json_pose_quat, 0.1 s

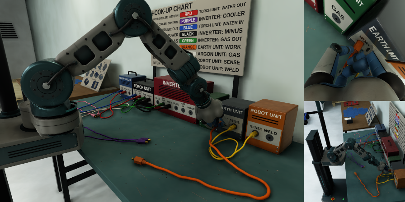R 680 -188 61, 66 13 -74, 20 -98 0, 5, tips 0 -15 157, -12 0 129, 0 9 152, 23 0 97. Base. Camera 86 -726 391, 45 85 -28, 88 -47 -2
{"arm": {"position": [0.680, -0.188, 0.061], "rotation": [0.036, -0.929, -0.094, -0.356], "gripper": 0.005, "thumb": [0.000, -0.015, 0.157], "index": [-0.012, 0.000, 0.129], "middle": [0.000, 0.009, 0.152], "ring": [0.023, 0.000, 0.097]}, "base": [0.000, 0.000, 0.000]}

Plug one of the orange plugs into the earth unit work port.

{"arm": {"position": [0.680, -0.190, 0.061], "rotation": [0.035, -0.929, -0.092, -0.357], "gripper": 0.006, "thumb": [0.000, -0.022, 0.156], "index": [-0.013, 0.000, 0.129], "middle": [0.000, 0.014, 0.152], "ring": [0.024, 0.000, 0.099]}, "base": [0.000, 0.000, -0.001]}
